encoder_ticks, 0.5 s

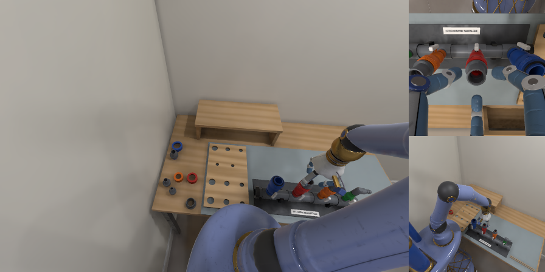R joints 80 18 47 128 -20 41 -79, 332 -214 226, 1 0 -100, 50 86 0, 50, tips 0 -33 147, 29 16 147, -28 16 147. Torso joints 585. Base. Camera 15 158 843, 61 6 -79, 10 -100 0
2962,2254,2585,3502,1816,2515,1151,50,0,-33,147,29,16,147,-28,16,147,585,0,0,2048

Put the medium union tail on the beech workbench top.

2939,2271,2567,3508,1790,2496,1178,49,0,-33,147,28,16,147,-28,16,147,585,0,0,2048
